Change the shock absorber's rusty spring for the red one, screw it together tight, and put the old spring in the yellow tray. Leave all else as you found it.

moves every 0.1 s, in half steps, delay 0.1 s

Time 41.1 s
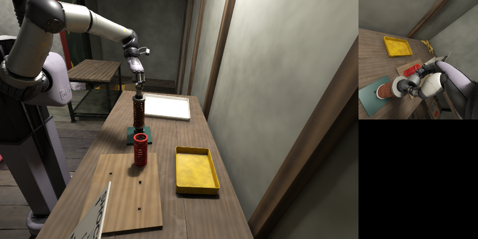C530 R462567425500600500549500413021t513522604i520556605m505556605r492534555e408508385

R498500502500450500500t500503500i500499500m500496500e493502454
R498500502500424500500t500501499i499496499m500498499
R498500502500394500500t500508497i499492498m500494498r500500498
R498500502500374500500t501513496i499490497m500493497e485528381
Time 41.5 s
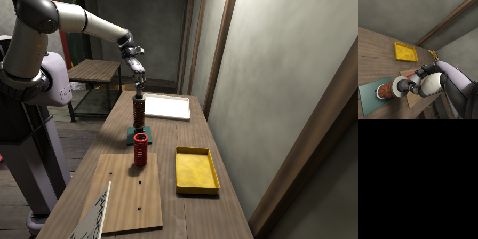C530 R462567425500600500571500430015t513525604i520553606m505552605r492534555e407508380

R496498502500362500500r500500497
R496498502500356500500t500514495i499491497m500493497
R494498502502354500500t500515495i498490497m499492496r500500498e499580378
R494498502502354500500t500516494m499491496r500500498
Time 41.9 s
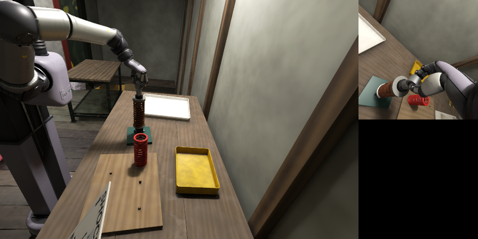C530 R462567425498600500600502495011t514528604i520552605m506551605r492534552e404513361

R496498502502354498500i498489496r500500498
R496498502502354498500t501515494r500500498e526592440
R496498500502354498500r500500498
R498498500502354500500
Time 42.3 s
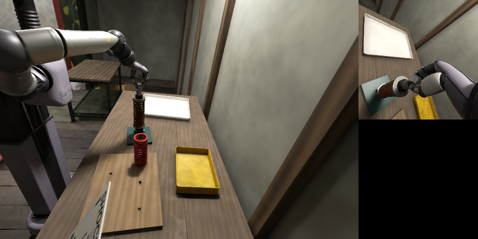C530 R462567425499600499574502568010t513528603i520552605m505551605r492534550e406527347

R498498500502354500500r500501498e561566518
R498498500502352502500
R498498500502352502500
R498498500504358502500
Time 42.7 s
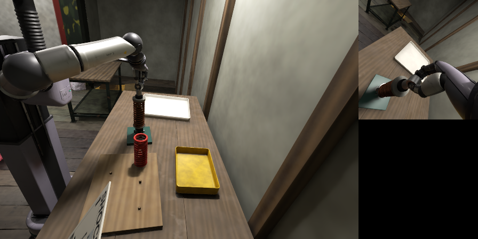C530 R463567425500600498505502600010t513528603i520552605m505551605r492535548e414537348

R498496500504394502500r500501499
hold
hold
hold
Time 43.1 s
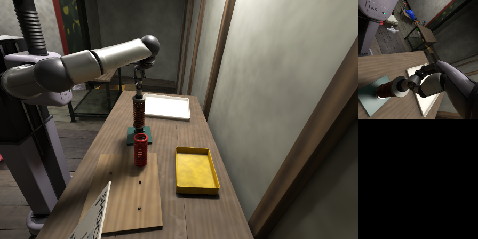C530 R463567426501600500453500588010t514528603i520552605m505551605r492536547e423541357

R498498500
Rt499514494
Rt499511496i499492497m500493497
R498498500498504502500t500504499i500497499m500498499e502506500
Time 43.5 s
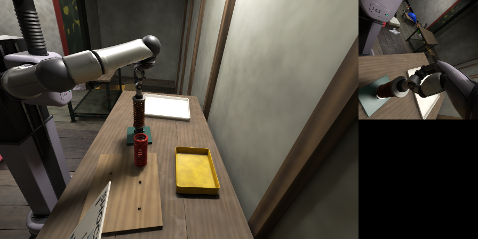C530 R463567426501600500451500587010t514528603i520552605m505551605r492536547e424541358

R498498500498510502500t500499500i500501500m500501500
R498498500498514502500t500498500i500502500m500502500
R498498500498520500500t500497500i500503500m500503500
R498498500498540500500t500496500i500504500m500504500
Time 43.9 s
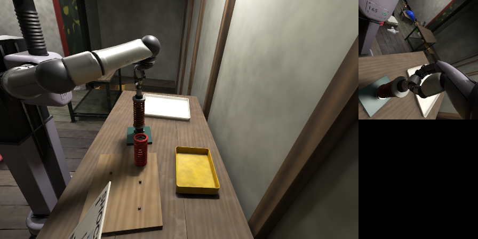C530 R463567425500600500455500589015t513526603i520554605m505553605r492536547e424541358

R498498500500566500500t500487501i500512500m500514500r500499504
R498498502500600500500t500485501i500514500m500518499
R496498502500626500500t499488501m500512500r500500505e435472436
R496496502500640500500t499493500r500499505
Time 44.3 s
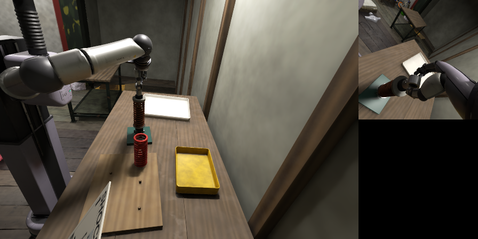C530 R463567425500600498492502600041t513514604i520566605m505568605r492535550e419539352

R496496502502648498500
R496496504504650498500m500499500r500499503e439432488
R496498504504652498500
R498498504504652498500e465414545
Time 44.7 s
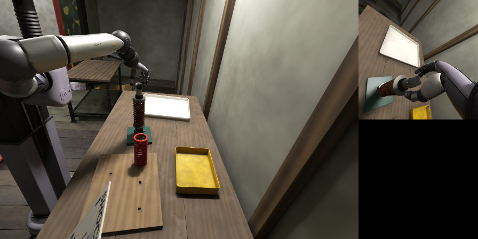C530 R462567425499600498565503576048t513509604i520569605m505570605r492534555e409531346

R500498502502654498500
R502496502502654496500
R502496502500656496500e495416621
R502496502500656496500
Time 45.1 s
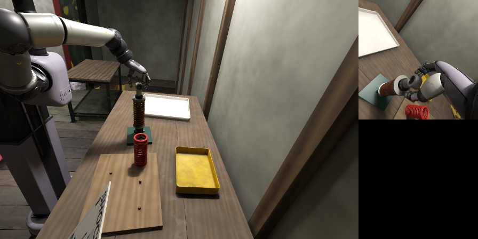C530 R462567425497600500600503505048t512509604i520569605m505570605r492534555e404517355

R500496502500656496500e514452641
R500498502498654496500
R498498502498646496500e525490631
R498498504498608498500
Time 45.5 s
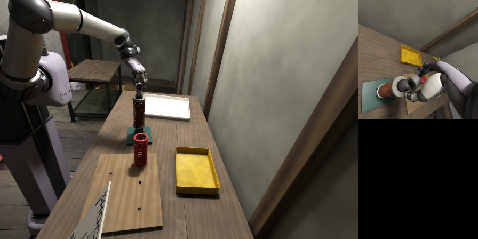C530 R462567425499600501571502429048t512509604i520569605m505570605r492534555e405508376

hold
R496498502
hold
hold
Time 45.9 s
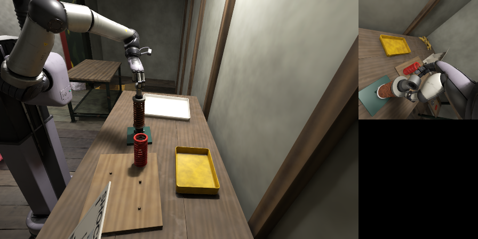C530 R462566425500600501541501409048t512509604i520569605m505570605r492534555e408508387

hold
R500500502500496500500t500505500i500496500m500496500
R500500502500490500500t500512500i500488500m500488500
R500498500500486500500t500512500i500488500m500488500
R498498500500484500500t500511500i500488500m500488500
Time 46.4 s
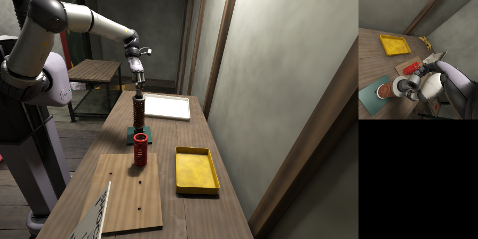C530 R462567425500600501542501409039t512513604i520565605m505565605r492534555e408508387

R498498502500482500500t500510500i500494500m500490500
R498498502500474500500t500508500i500494500m500495500
R498498502500450500500t500503500i500495500m500496500e491498459
R498498502500424500500t500502499i499497499m500497499
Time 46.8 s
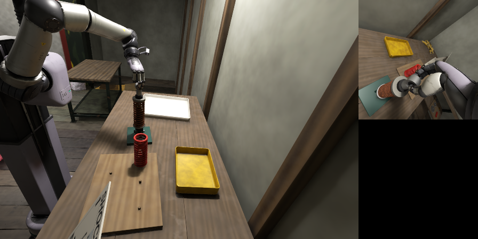C530 R462566425500600501550501414015t513526605i520554606m505553606r492534555e407508385

R498498502500394500500t501510496i499494497m500494497r500500498e485512403
R498498502500374500500t502518493i498491496m500491495
R498498502500360498500t502520492i498490496m499490495r500500497e488544366
R496496502500356498500t501518493
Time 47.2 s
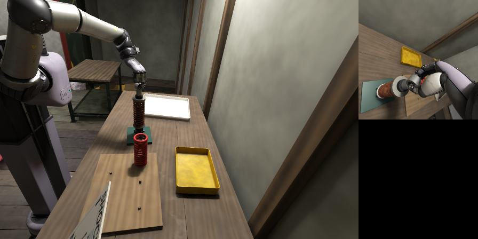C530 R462567425499600501585501447012t513527604i520552605m506551605r492534554e405509373

R496496502500354498500t499511497i499493499m499494498r500500498e499578374
R496496502500352498500t499513496i500492498m500493497r500500498
R496496500502352500500t499515495i500490497m500492497r500500498
R496496500502352500500t500517493i499489496m500490495r500500498e527594434
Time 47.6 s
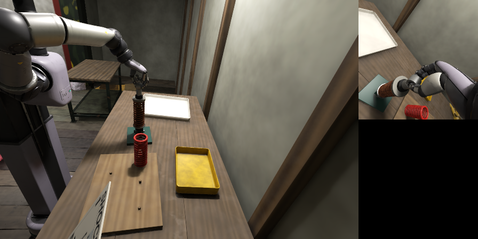C530 R462567425499600500597502523011t514528604i519553605m505551605r492534551e404519353

R498498500502354500500r500500498
R498498500502352500500r500500498
R498498500502352500500m500490496r500501498e561568516
R498498500504352500500
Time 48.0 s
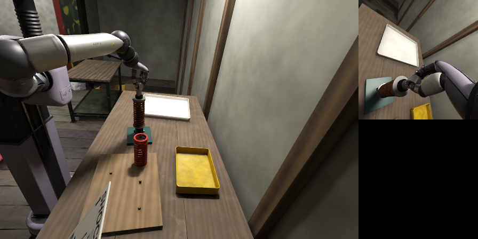C530 R463567425499600498552502585010t513529603i520552605m505551605r492534549e409532345

R498498500504350502500
R496498500502356502500
R496498502502394504500t500515494r499501499
R496498500502436504500
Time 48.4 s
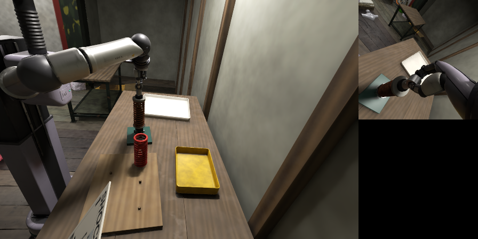C530 R463567425501600499477502597010t513529603i520553605m506552605r492535548e420539353

hold
hold
R498498500
hold
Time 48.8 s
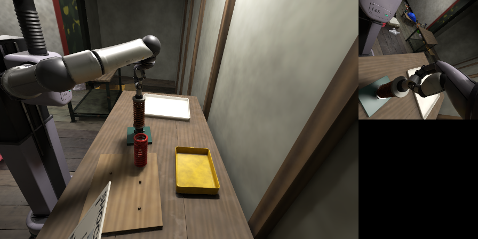C530 R463567425500600500451500587010t513529603i520552605m506551605r491536547e424540358

R498498500498500500500
Rt499512496i499493498m499492497
R498498500498506500500t500504499i500497499m500497499
R498498500498510500500t500499500i500501500m500501500
R498498500498514500500t500498500i500502500m500502500
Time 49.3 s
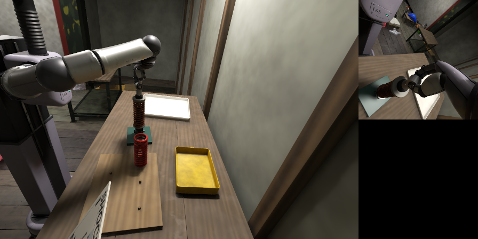C530 R463567425500600500451500587011t513529604i520553605m506552605r491536547e424540358

R498498500498520502500t500497500i500503500m500503500e493504486
R498498500498540502500t500496500i500504500m500504500
R498498502500566500500t500487500i500512500m500513499r500499504
R496498502500598500500t500485501i500513500m499516499r501498505
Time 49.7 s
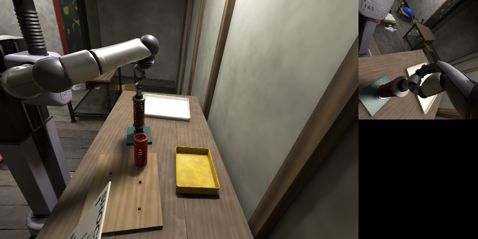C530 R463566425500600499461500592018t513525604i520556605m506556605r491536547e422540356

R496498502500624500500t500487501m499511500r501498507e435472436
R496496502500640500500i500505500
R496498504502648498500r500500503
R496496504502650498500r500500502e437432488
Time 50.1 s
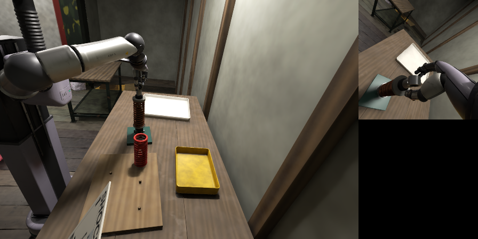C530 R463567424499600498519502598046t513511605i520569605m505570605r492533554e414536347

R496496504504650498500
R498496504504650498500
R500496504504652496500e473406574
R502498502502652496500
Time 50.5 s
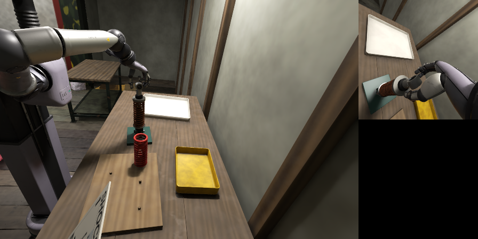C530 R462567425498600499584503554048t513509605i520569605m505570605r492533555e405524348

R502498502500654496500
R502496502500654496500e502430634
R500496502500654496500
R498496502498654496500e520470641
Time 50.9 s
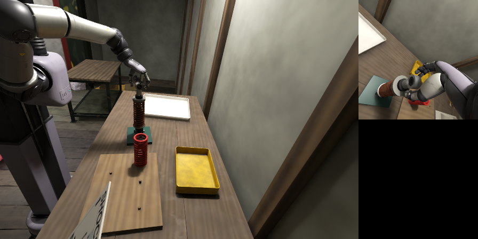C530 R462567425498600501597502476048t513509605i520569605m505570605r492533555e403511365

R498498502498644498500
R498498504498606498500
hold
hold
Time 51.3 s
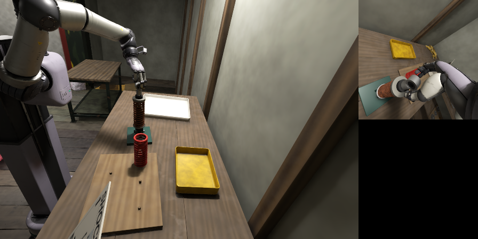C530 R462566425500600501553501415048t513509605i520569605m505570605r492533555e406507385

hold
hold
R498500502500502500500
hold
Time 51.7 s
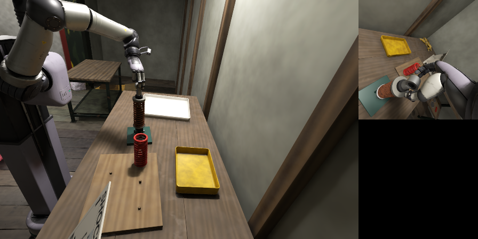C530 R462566425500600501543500410048t513509605i520569605m505570605r492533555e407507388

hold
R498498500500494500500t500504500i500496500m500496500
R498498500500490500500t500512500i500488500m500488500
R498498502500486500500i500488500m500488500
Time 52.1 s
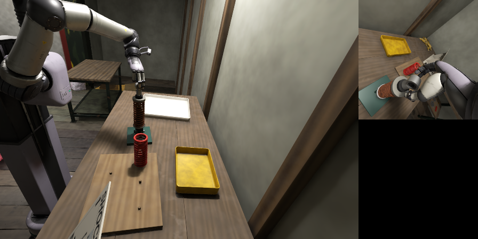C530 R462566425500600501543501410047t513510605i520569605m505569605r492533555e407507388

R498498502500484500500t500511500i500488500m500488500
R498498502500482500500t500511500i500492500m500489500
R498498500500474500500t500504500i500494500m500495500e496500476
R498500500500450500500t500504500i500499500m500495500
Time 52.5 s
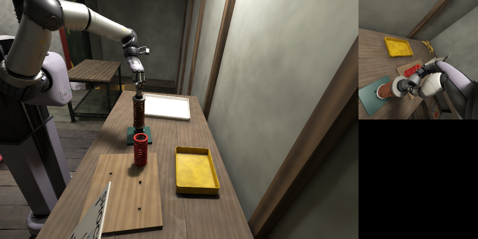C530 R462566425500600501550501414019t513523605i520555606m505554606r492533555e406507386

R498500502500424500500t500504499i499496499m500497499e489506429
R498500502500396500500t500513495i499492497m500494497r500500498
R498500502500376500500t501520492i498488496m500491495
R498498502500364500500t501520492m499490495r500500497e491544370
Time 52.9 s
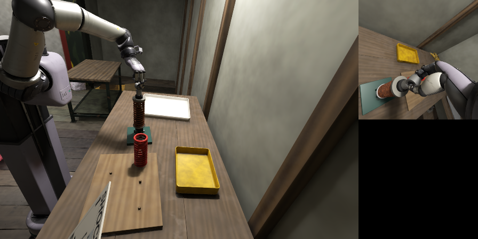C530 R462566425499600501576501435013t514527605i520553606m505552606r492533555e404507377

R498498502500360498500t500516494i499491497m499492496
R496498502502358498500t500517493i499490497m499491496r500500498
R496496502502362498500r500500498e506586393
R496494502502386498500r500500498
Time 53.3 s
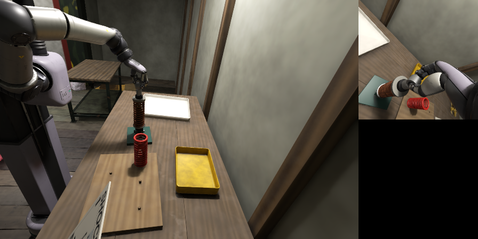C530 R462567425499600500600501504010t514529604i520552605m505551605r492533552e403515358

R498490502500414498500m500490496r500500498
R498486502500436498500
R498484500500446500500r500500498
R498484500500450500500
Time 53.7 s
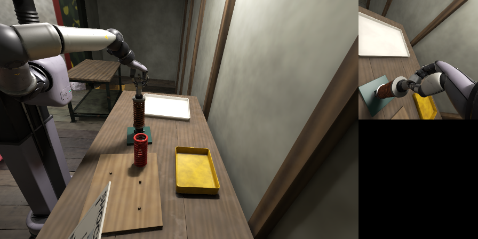C530 R462566425500600500584500555010t513529603i520552605m505552605r492533550e405525348

R498486500500454500500
R498488502500468500500t501516494m499489495r500501499
Rt501510497i499493498m499492496
R500496504500492500500
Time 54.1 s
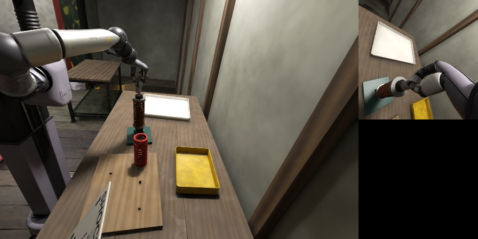C530 R462564425500600500567500574010t513529603i520552605m505552605r492534548e406528346

R498498502r499501499
hold
hold
R493470509500496500500
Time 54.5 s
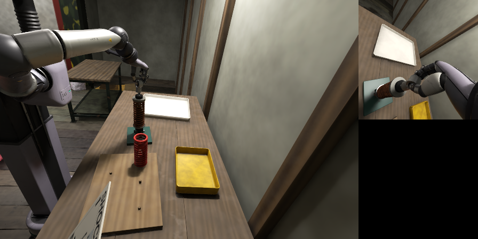C530 R462563425500600500565500576010t513528604i520551605m505551605r491535547e406529346

R483446517500490500500
R465444537500478500500t501512496r500501500e507486518
R446462554500464500500
R433484569498454500500t501514495i498492497m500491496
